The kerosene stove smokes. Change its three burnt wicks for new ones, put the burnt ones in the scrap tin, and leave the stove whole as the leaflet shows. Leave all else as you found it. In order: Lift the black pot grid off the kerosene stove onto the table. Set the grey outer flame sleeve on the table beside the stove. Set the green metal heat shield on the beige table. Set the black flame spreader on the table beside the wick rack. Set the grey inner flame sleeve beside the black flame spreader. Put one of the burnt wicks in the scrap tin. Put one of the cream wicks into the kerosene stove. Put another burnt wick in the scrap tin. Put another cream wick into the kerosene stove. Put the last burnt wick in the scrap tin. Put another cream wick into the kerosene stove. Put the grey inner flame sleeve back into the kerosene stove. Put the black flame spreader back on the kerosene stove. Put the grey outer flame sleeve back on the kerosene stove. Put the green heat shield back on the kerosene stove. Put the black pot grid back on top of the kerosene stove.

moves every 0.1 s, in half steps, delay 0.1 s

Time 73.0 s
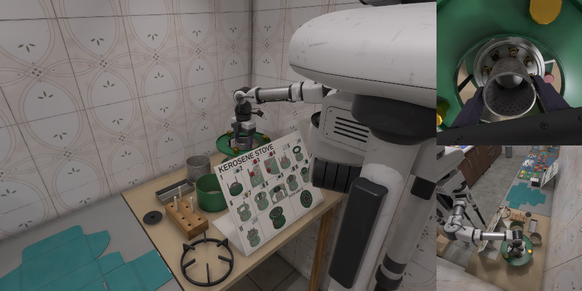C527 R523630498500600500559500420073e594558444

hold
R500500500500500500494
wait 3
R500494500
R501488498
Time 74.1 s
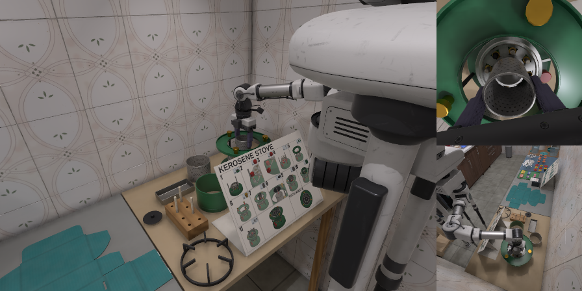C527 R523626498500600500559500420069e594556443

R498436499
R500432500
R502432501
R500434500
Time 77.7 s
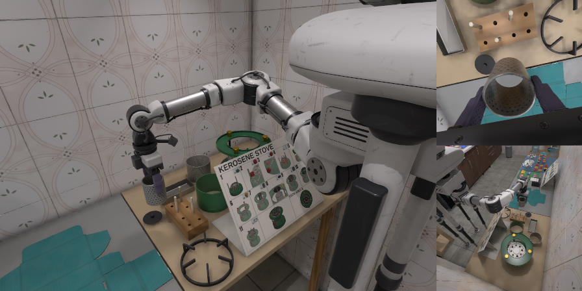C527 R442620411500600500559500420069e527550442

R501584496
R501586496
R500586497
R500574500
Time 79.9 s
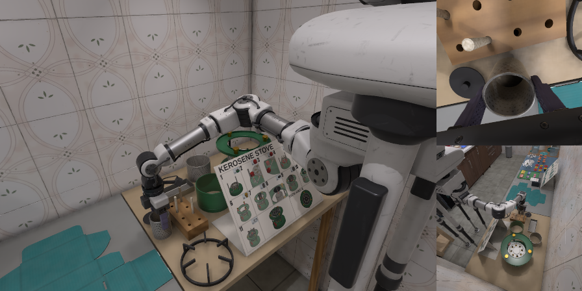C527 R442655411500600500559500420070e522569443

hold
hold
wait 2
R500484500
R500466500
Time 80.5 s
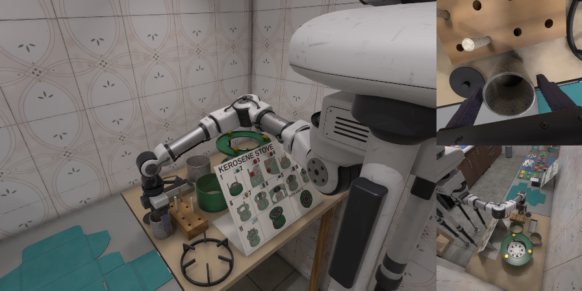C527 R442655411500600500559500420086e522569443

R500450500
R502438501500500500494
R508426512
R515418523
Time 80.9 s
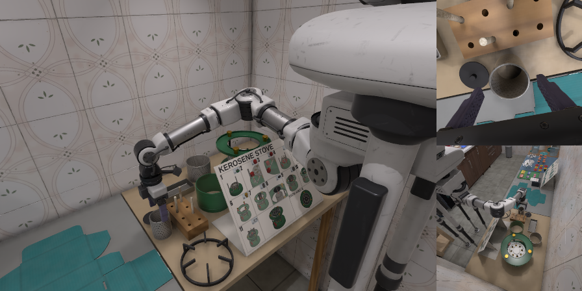C527 R442643411500600500559500420086e523563443

R525414533
R533416542501500498494
R542428553
R552442563500502500494
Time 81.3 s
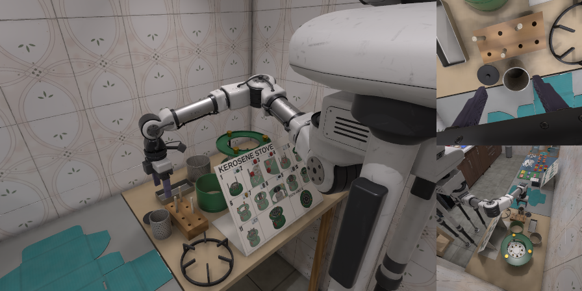C527 R448625419500600501559501420074e532553445

R561460571
R567476576498502499494
R567486579498502499500
R571488581501504498494
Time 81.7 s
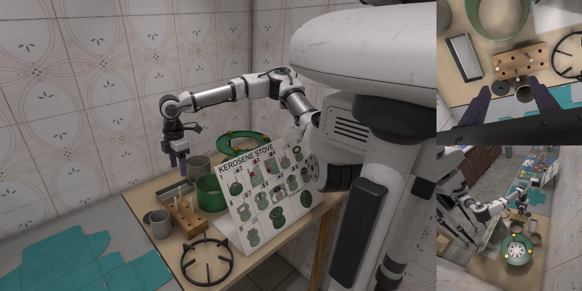C527 R462617434500600500558500419062e549549448

R571488581
R571488581500502500494
R571488584500502500500
R572488585500502500494
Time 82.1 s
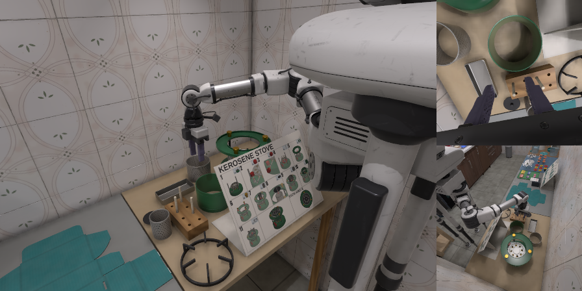C527 R477614452500600500557500418050e565548448

R572486585500502500500
R574488584501504498494
R572492580
R569496577500502500494
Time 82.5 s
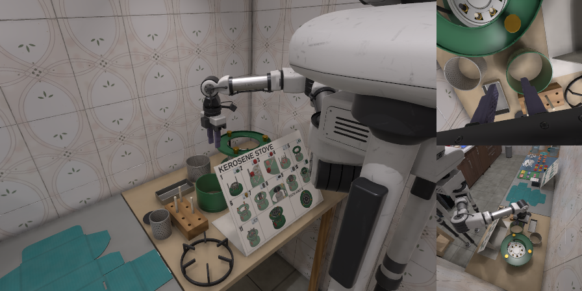C527 R493612470500600500555500416038e579549446

R570498576
R571498574500502500494
R570496573501502498500
R568498571501502498495
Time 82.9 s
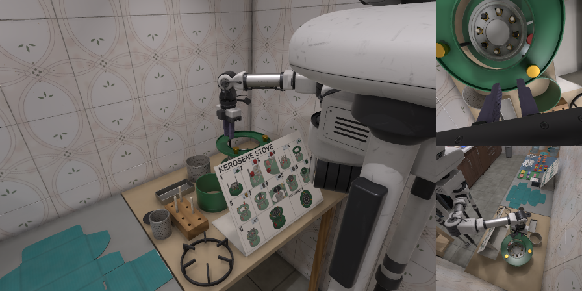C527 R508611486499600500554500416026e588551444

R567500570
R564504568500502500500
R557518560
R547534549500502500500
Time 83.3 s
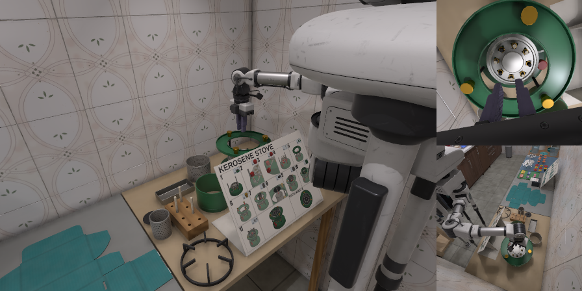C527 R523612501500600500553500415021e592553443

R529544531501502498500
R511550515
R502544504
R502534501
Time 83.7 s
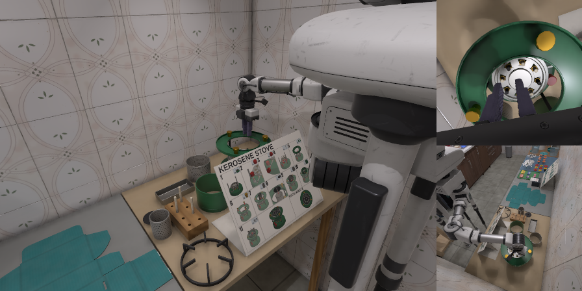C527 R528621507500600500552500415021e593558444

R501518498
R501506498
hold
hold
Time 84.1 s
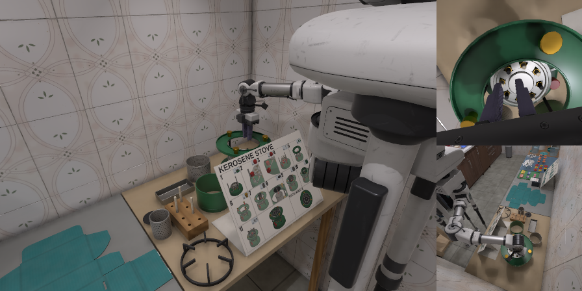C527 R528625507500600500552500415021e593560445

R499510502
R499524502
R502538501
R502546501
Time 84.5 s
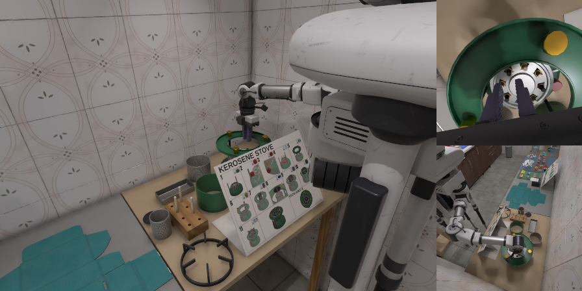C527 R528628507500600500552500415021e593561445

R502550501
R500550500
R500542500
R500530500
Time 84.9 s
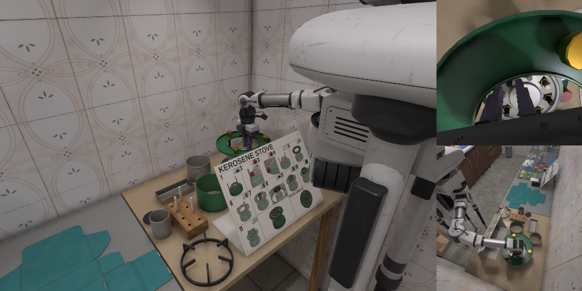C527 R528639507500600500552500415021e593567445

R500516500
hold
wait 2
R502500501500500500494
hold
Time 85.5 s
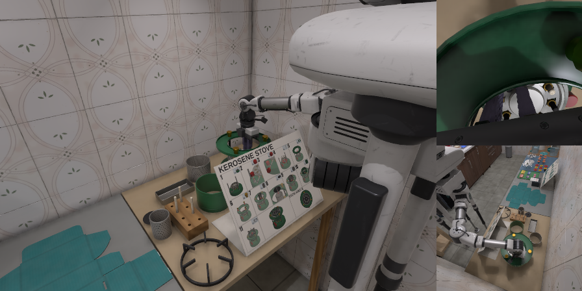C527 R528642507500600500552500415021e593569446

R500500500
R500500500500500500495
hold
R500500500500500500497
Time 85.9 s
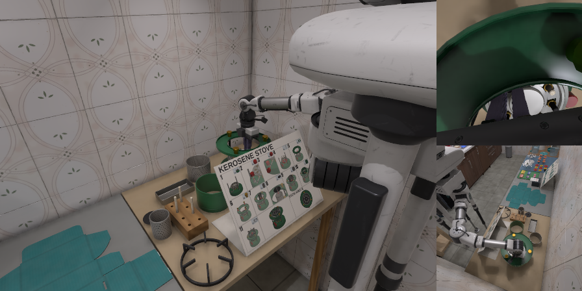C527 R528642507500600500552500415009e593569446

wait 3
R500500500500500500497
hold
hold
R500496500
R500494500
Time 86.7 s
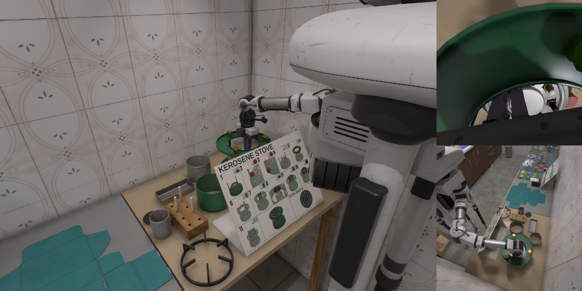C527 R528642507500600500552500415007e593569446

R500490500
R500488500
R500488500
R498490499
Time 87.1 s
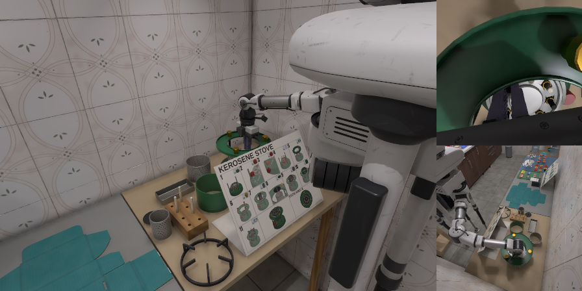C527 R529640507500600500552500415007e593568446

R498492499
R500494500
hold
hold
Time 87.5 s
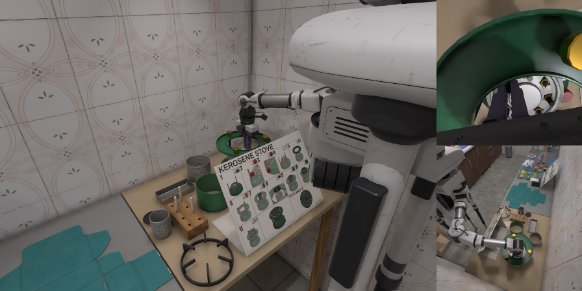C527 R528638507500600500552500415007e593567445

hold
R499486502
R499470502
R500454500
R500444500
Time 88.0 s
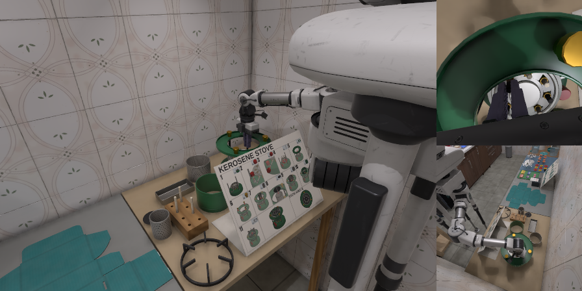C527 R528635508500600500552500415007e593565445

R500442500
R502442501
R503442500
R501438498
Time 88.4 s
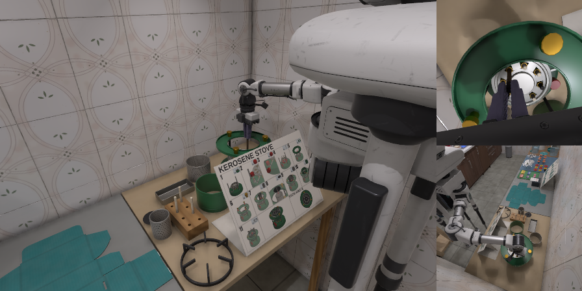C527 R528623508500600500552500415007e593559444

R500430500
R500418500
R500414500
R497414497
